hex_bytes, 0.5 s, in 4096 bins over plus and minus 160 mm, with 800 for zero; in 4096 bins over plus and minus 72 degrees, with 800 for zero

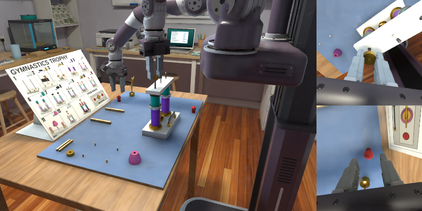R -207 395 1107, 0 100 0, -94 0 34, 42. L -12 226 784, 0 100 0, 90 0 44, 23. Base. Camera 471, 0 40 92, 100 0 0

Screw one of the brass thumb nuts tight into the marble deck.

8008008008008008008C480580883A800800800FEA800800800
